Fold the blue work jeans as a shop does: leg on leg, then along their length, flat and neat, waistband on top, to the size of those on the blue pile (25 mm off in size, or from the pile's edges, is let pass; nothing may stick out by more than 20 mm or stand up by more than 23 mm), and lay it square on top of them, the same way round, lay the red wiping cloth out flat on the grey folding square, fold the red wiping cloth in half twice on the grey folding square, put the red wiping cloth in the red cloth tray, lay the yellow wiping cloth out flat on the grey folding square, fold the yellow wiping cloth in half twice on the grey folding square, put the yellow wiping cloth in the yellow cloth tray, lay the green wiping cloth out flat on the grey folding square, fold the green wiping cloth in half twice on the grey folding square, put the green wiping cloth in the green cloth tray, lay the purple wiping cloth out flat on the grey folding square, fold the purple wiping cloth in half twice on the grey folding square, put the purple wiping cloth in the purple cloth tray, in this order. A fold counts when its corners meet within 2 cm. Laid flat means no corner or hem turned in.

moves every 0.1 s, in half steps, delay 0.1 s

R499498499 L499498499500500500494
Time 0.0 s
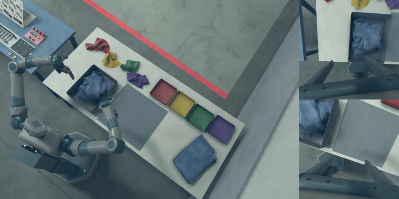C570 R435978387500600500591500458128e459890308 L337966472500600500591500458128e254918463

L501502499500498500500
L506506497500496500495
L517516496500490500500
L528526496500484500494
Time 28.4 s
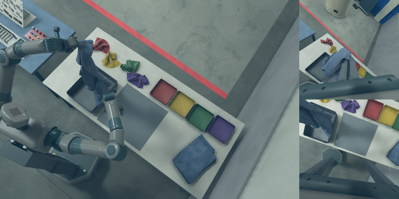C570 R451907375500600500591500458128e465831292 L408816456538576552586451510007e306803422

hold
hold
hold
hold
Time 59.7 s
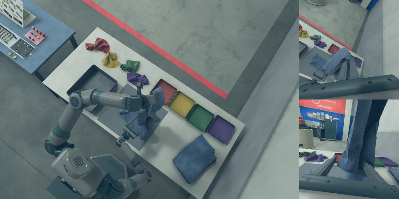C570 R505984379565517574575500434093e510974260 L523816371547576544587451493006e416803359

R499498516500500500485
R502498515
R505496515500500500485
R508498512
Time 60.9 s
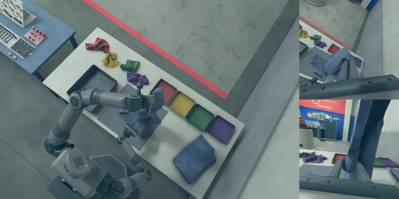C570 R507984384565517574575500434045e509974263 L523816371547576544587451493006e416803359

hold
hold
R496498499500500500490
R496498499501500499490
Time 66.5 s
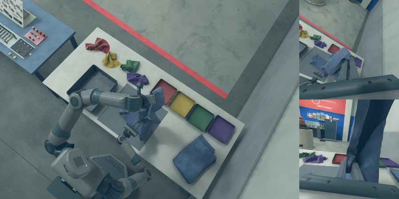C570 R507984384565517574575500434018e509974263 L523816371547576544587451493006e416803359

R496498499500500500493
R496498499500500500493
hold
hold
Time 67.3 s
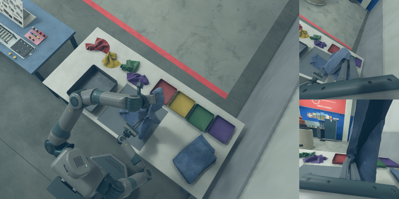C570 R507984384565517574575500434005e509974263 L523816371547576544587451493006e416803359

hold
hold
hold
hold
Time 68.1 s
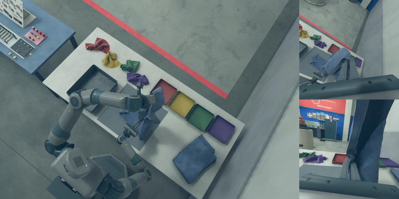C570 R507984384565517574575500434005e509974263 L523816371547576544587451493006e416803359

hold
hold
hold
hold
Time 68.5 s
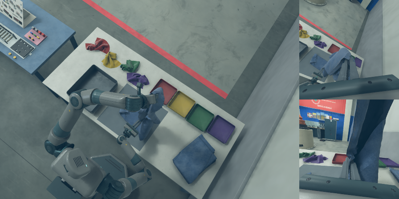C570 R507984384565517574575500434005e509974263 L523816371547576544587451493006e416803359

hold
hold
hold
hold
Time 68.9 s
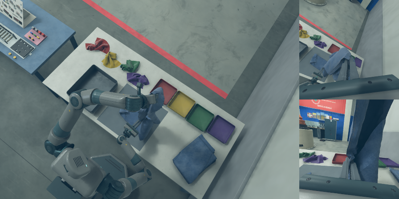C570 R507984384565517574575500434005e509974263 L523816371547576544587451493006e416803359

hold
hold
hold
hold
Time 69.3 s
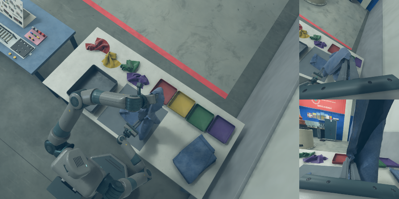C570 R507984384565517574575500434005e509974263 L523816371547576544587451493006e416803359

hold
hold
hold
hold
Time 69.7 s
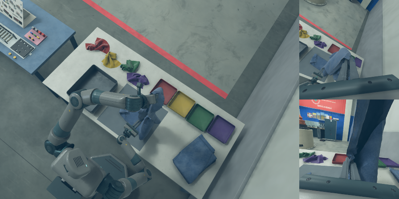C570 R507984384565517574575500434005e509974263 L523816371547576544587451493006e416803359

hold
hold
hold
hold
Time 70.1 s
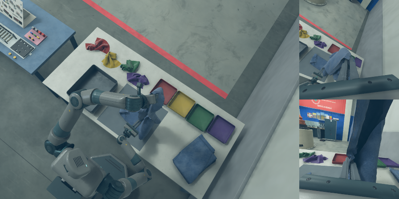C570 R507984384565517574575500434005e509974263 L523816371547576544587451493006e416803359

hold
hold
hold
hold
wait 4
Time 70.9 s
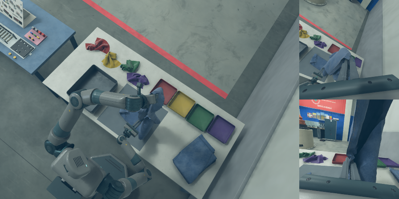C570 R507984384565517574575500434005e509974263 L523816371547576544587451493006e416803359

hold
hold
hold
hold
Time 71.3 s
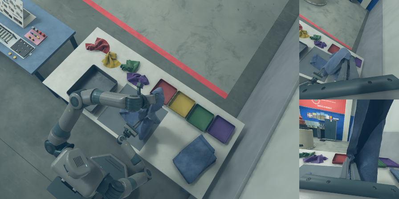C570 R507984384565517574575500434005e509974263 L523816371547576544587451493006e416803359

hold
hold
hold
hold
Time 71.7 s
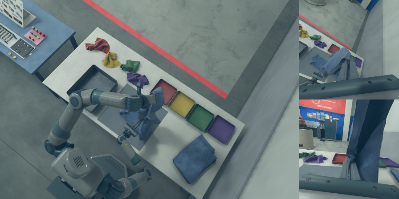C570 R507984384565517574575500434005e509974263 L523816371547576544587451493006e416803359

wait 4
R499496499499500501500 L493500502
R498496496 L492506506
R498494496496500504500 L488516516500498500500
R500492494495500506500 L486526528499498501500
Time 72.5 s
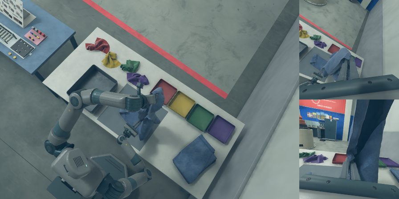C570 R507984384565518574575500434005e509974263 L522817372547576544587451493006e416803359

R500490494492500509500e512492508 L482540538
R501486493489502512500 L479552546499498504500
R501484490488502513500 L476562556499498504500
R499482489485502516500 L473572562497496506500
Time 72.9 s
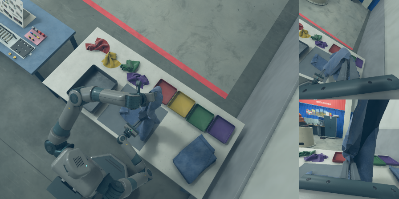C570 R507983383564523573575501434005e511973264 L521822377546577544587451494006e414806365

R501480487484502518500 L468580568496496504500e473538565
R501478487484502521500 L465590571496494504500
R501476484482502519500 L462596574496494504500
R502474483481502521500 L461602575496494507500
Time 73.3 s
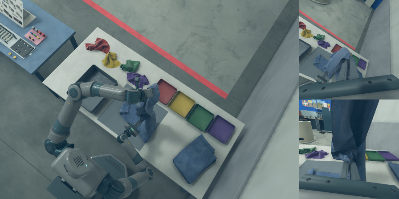C570 R508981381562535570574503433005e512972265 L517835388543579543589454497006e409811374

R502474483480502522500e514482526 L460604577496494507500e471554568
R504474484481502524500 L458608576496494507500
R504474484481504524500 L455608576496494507500
R502474483480504522500 L451608574496494507500e464556560
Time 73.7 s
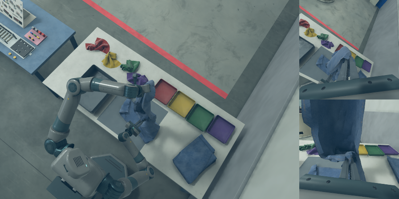C570 R509977379558549565573504432005e514970268 L512852400539582543590457501006e404819385

R502474483480502522500 L448606572495494509500
R502472483480502522500 L448606566495494509500
R505472483480502522500 L449606559495494509500e468556547
R505472483481504521500 L451604550496494507500
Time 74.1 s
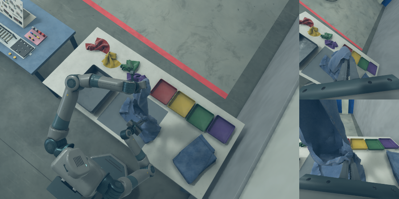C570 R509974377552563558571506430005e515967272 L505869412534584542592461505006e398827394

R506470484484504521500 L451598542496496507500
R504470484485506519500 L451594533496500507500
R505468486485510519500 L445596531496502507500e462552536
R505466486485512519500e512468546 L443600529496506507500
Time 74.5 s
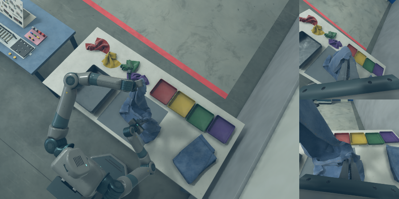C570 R510970374545574551569508428005e516964278 L498885420530586541593464508006e393835401

R505462488487512520500e563426547 L442604531495508509500
R508460485487514520500e605386542 L441608532495508509500
R512458484485516522500e619366536 L442614534493508510500
R516458479484516523500e605368531 L441620532493510510500
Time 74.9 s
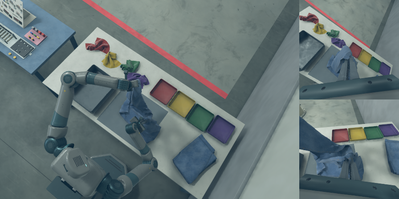C570 R511965373539581543564509424005e522956284 L489901425527589538595468506006e385843406

R516454479483516525500e583380525 L441622535493510510500
R513452480483516525500e566394520 L438624538493510510500
R510448480484516523500e553404519 L437620537493510510500
R510450480484516523500e543414515 L436620534493510510500
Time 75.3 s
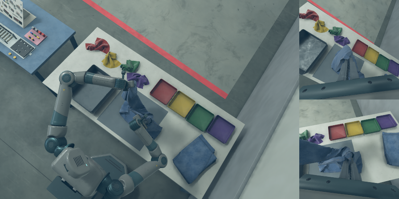C570 R513959371532589532556510418005e537937289 L480921431524591533596474502006e378854411

R511450483484516523500e536422514 L441618532493510510500
R511450483485516522500e532426510 L446616532495510509500
R509452484485514522500e529430507 L448612531495510509500
R508454485487514520500e527432506 L450608531495510509500
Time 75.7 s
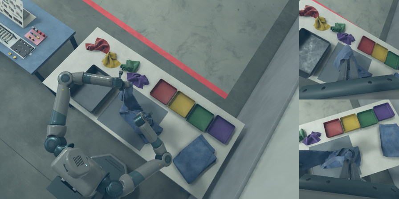C570 R515951368523595522547509412005e543924291 L471940437521594528598479497006e372864414

R509456487488512519500e524438503 L452600526495508509500
R508458488489512517500e519446503 L456594525495508509500
R506462487491512516500e516454504 L459584522496508507500
R505466488492510515500e513458504 L464574519496508507500
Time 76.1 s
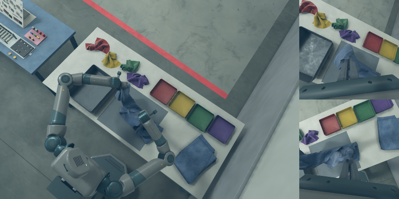C570 R516945367514598514540507409005e547914291 L464956442518595524598483493006e368872416

R505470488492508512500e513462501 L468564514
R504474490493506510500e511464499 L475552510499504504500
R502480491495506509500e510466498 L480536507
R501486493 L486524503500502503500
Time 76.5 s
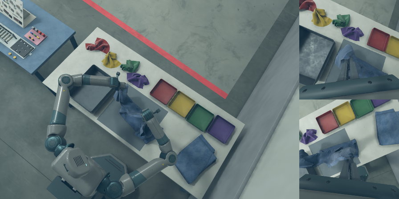C570 R517941365508599509535506407005e549908291 L459968445516596521598486490006e367878416

R500490494
hold
hold
hold
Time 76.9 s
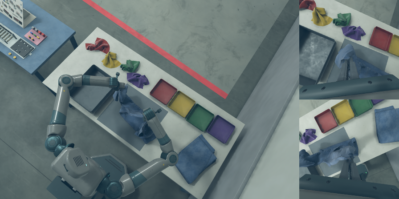C570 R517939365505600508534505406005e550905291 L457971446515597521599487490006e366880416

hold
hold
hold
hold
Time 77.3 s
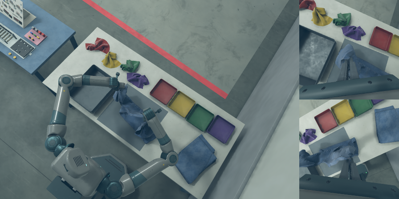C570 R517939365505600508534505406005e550905291 L457971446515597521599487490006e366880416

hold
hold
hold
hold
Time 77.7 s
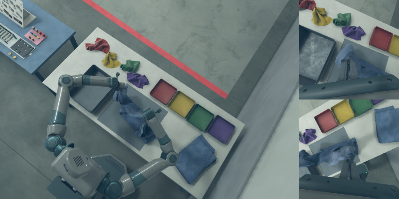C570 R517939365505600508534505406005e550905291 L457971446515597521599487490006e366880416

hold
hold
hold
hold
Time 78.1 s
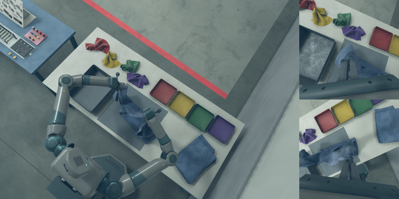C570 R517939365505600508534505406005e550905291 L457971446515597521599487490006e366880416

hold
hold
hold
hold
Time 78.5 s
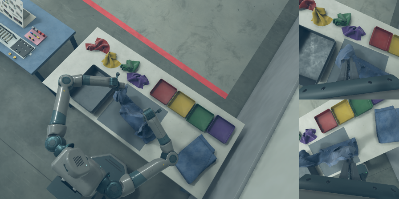C570 R517939365505600508534505406005e550905291 L457971446515597521599487490006e366880416

hold
hold
hold
hold
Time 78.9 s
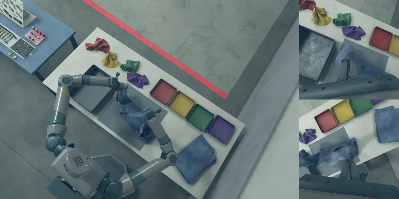C570 R517939365505600508534505406005e550905291 L457971446515597521599487490006e366880416

hold
hold
hold
hold
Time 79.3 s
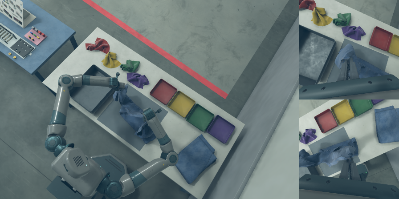C570 R517939365505600508534505406005e550905291 L457971446515597521599487490006e366880416

hold
hold
hold
hold
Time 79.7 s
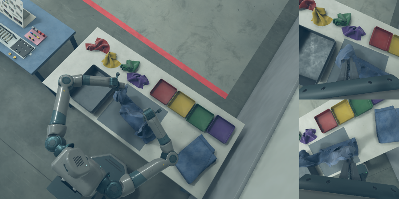C570 R517939365505600508534505406005e550905291 L457971446515597521599487490006e366880416

hold
hold
hold
hold
hold
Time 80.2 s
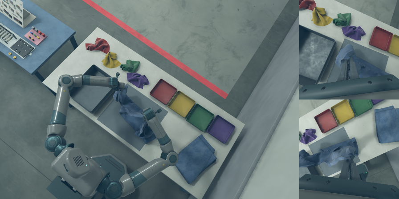C570 R517939365505600508534505406005e550905291 L457971446515597521599487490006e366880416

hold
hold
hold
hold
hold
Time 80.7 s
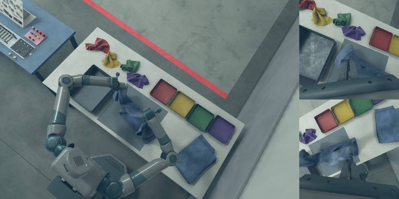C570 R517939365505600508534505406005e550905291 L457971446515597521599487490006e366880416

hold
hold
hold
hold
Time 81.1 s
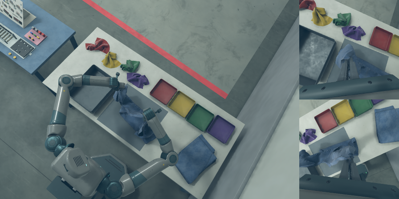C570 R517939365505600508534505406005e550905291 L457971446515597521599487490006e366880416

hold
hold
hold
hold
hold
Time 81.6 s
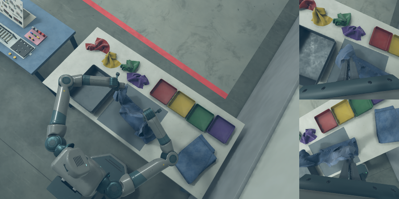C570 R517939365505600508534505406005e550905291 L457971446515597521599487490006e366880416

hold
hold
hold
hold
hold
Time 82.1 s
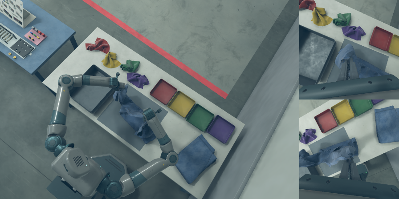C570 R517939365505600508534505406005e550905291 L457971446515597521599487490006e366880416

hold
hold
hold
hold
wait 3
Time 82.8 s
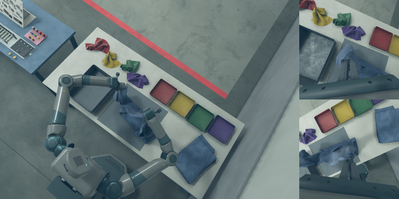C570 R517939365505600508534505406005e550905291 L457971446515597521599487490006e366880416

hold
hold
hold
hold
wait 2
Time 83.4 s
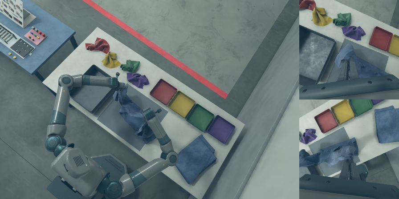C570 R517939365505600508534505406005e550905291 L457971446515597521599487490006e366880416

hold
hold
hold
hold
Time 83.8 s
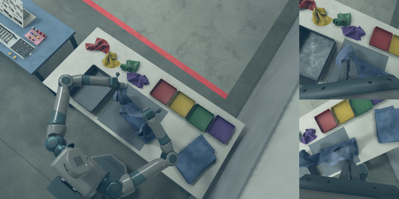C570 R517939365505600508534505406005e550905291 L457971446515597521599487490006e366880416

L499500499
L497512497
L497532497
L496562499
L496590499e524550497
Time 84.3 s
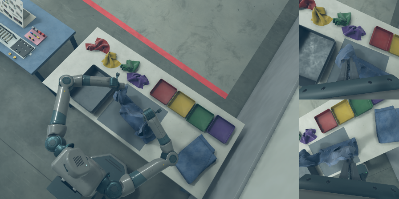C570 R517939365505600508534505406005e550905291 L457974446515597521599487490006e366881416

L494606500
L494610497
L494598497
L494580497500500500521
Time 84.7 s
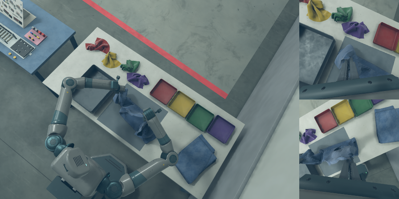C570 R517939365505600508534505406005e550905290 L457990447515597521599487490006e369889416

L496550499
hold
L500508497
L500500497501502499530
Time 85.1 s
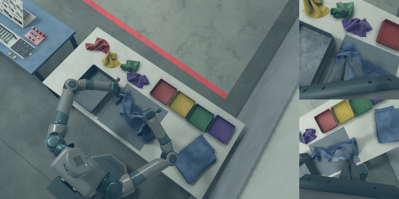C570 R517939365505600508534505406005e550905290 L456999447515597521599487490027e371896415

hold
hold
L500498497500500500500
L500498497500500500529
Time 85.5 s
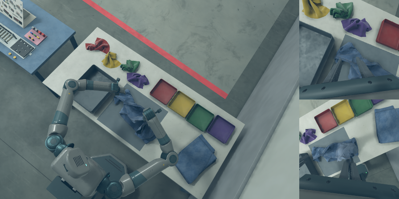C570 R517939365505600508534505406005e550905290 L456999447516597521598487489057e370896415

hold
hold
hold
L497494497501500501504
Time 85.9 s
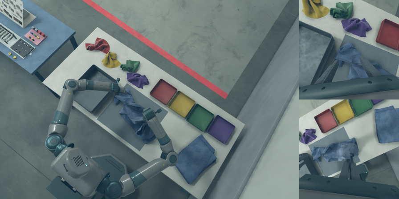C570 R517939365505600508534505406005e550905290 L456999447515597521598487489086e371896415

R498490496501502501500e506486500 L494484497501502501500
R498482496504506504500e511478491 L490470496503506500500e492480503
R503470494508512510500e522464479 L479444497503514497500
R505456494513520515500e528456466 L469416496504522498500
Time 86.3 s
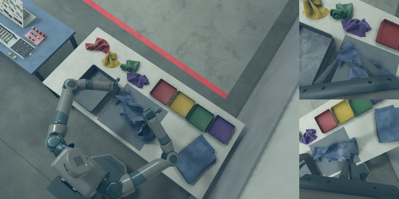C570 R517938365504600508532507406005e551904290 L456997447516596521598487487090e370895415

R508442494518526519500e533450455 L456392492506530497500
R508428497521530525500e534448447 L451378485506538497500
R508422497522532526500e534448442 L448374483507542495500
R508422497524532527500 L451378477507544495500
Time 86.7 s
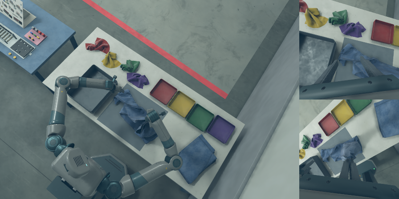C570 R519930365496598517518518403005e556896284 L449981446521595521595486471090e359886416

R508426497521532527500 L456396474508542497500e419450488
R508428500517528526500 L463414469510542495500
R506430500511524526500 L472434466511540491500
R504430498507522528500 L477446460512538487500
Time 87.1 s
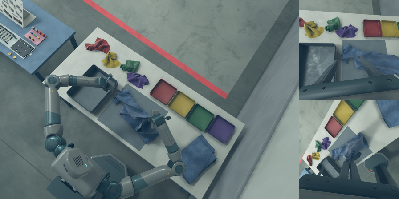C570 R520919365486595529498529404005e560892275 L443965442528594520585485449090e344878414

R503428497504520528500 L481454456515538484500
R501426496501520528500 L481456450516540482500
R501424496500518530500 L482460446518542481500
R503422494501518531500 L482460443518544481500
